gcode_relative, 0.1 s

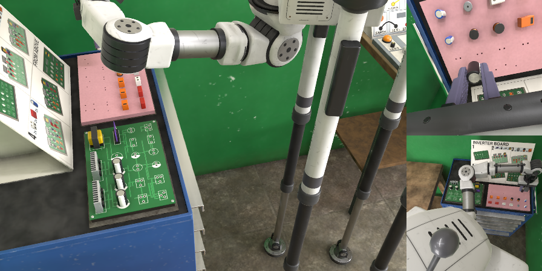R 719 -133 1060, 1 0 -100, -32 95 0, 21. Base. Camera 308 914 1732, 8 -71 -70, -100 -10 -2

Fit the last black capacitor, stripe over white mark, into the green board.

G91 G1 X-4.4 Y14.3 Z0.2 A0.0 B0.0 C0.0 S0.0
